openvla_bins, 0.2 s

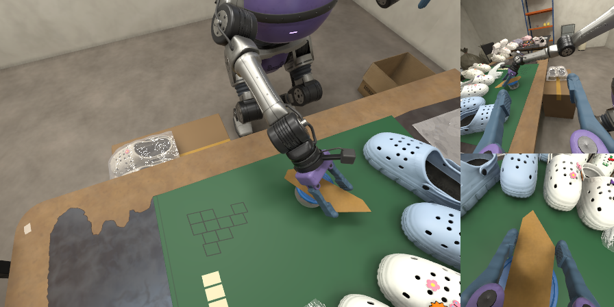R 258 107 540, 64 72 27, -62 69 -38, 67. L 432 -406 554, -83 56 -6, -54 -76 36, 100. Camera 601, -5 -51 -86

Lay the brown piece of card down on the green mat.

126 123 120 128 128 128 164 128 128 128 128 128 128 255
